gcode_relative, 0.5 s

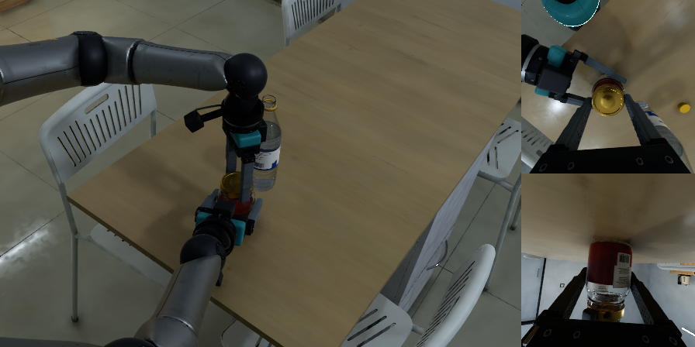R 433 303 53, 35 86 -36, -93 38 0, 71. L 430 295 107, 0 0 -100, -23 97 0, 60. Camera 301 -448 837, 16 71 -68, 99 -15 8

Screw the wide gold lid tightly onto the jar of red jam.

T1 G91 G1 X0.0 Y0.0 Z0.0 A0.0 B0.0 C0.0 S61.0
T2 G91 G1 X0.3 Y-0.8 Z-0.7 A0.4 B0.1 C-56.5 S50.1
